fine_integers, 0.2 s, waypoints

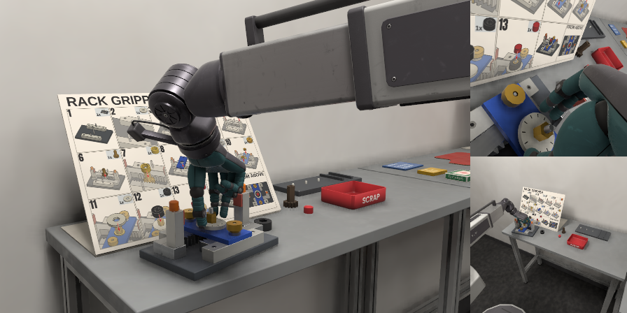R 701 24 66, -2 -1 -100, 37 -93 0, 45, tips 16 15 122, 24 75 123, 7 75 123, -8 29 66, -18 30 58. Camera 165 490 280, 71 -69 -16, -70 -72 -1
70088,2393,6601,30744,5976,-354,4477,1634,1521,12201,2417,7502,12314,667,7493,12323,-782,2887,6553,-1773,3049,5794

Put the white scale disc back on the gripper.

70201,1495,10400,30621,6507,-348,5754,1534,1021,12201,2423,8181,12313,651,8320,12317,-882,2987,7453,-1673,3049,6494
